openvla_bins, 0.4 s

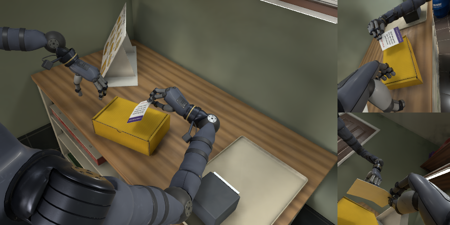R -60 -43 957, -80 -3 60, -33 -82 -47, 0, tips 15 41 123, 23 52 125, 5 52 124, -10 43 56, -22 42 51. L -296 -68 1004, -6 75 66, -99 -14 7, 65, tips 15 -7 124, 21 -87 125, 4 -87 125, -12 -88 122, -27 -89 109. Base. Camera 1653, 3 -75 -66

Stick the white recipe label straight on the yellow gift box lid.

110 124 152 130 123 123 0 128 128 128 128 128 128 128 128 128 128 128 128 128 128 128 128 128 128 128 128 128 174 128 128 128 128 128 128 128 128 128 128 128 128 128 128 128 128 128 128
